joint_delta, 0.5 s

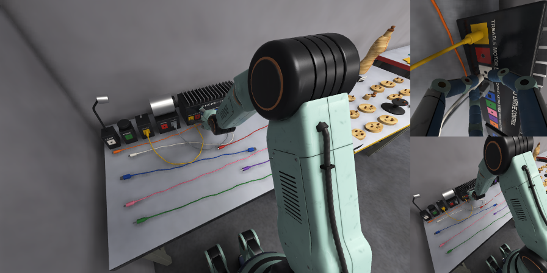R joints 3 23 115 2 -23 35, 613 -41 57, 81 -7 -59, 43 -62 66, 19, tips 0 -9 144, 21 12 147, -20 2 151. Torso joints 165. Base. Camera 54 181 593, 62 -24 -75, -37 -93 0

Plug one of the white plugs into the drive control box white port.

R501505492497502503485t500504498i500500500m513492493
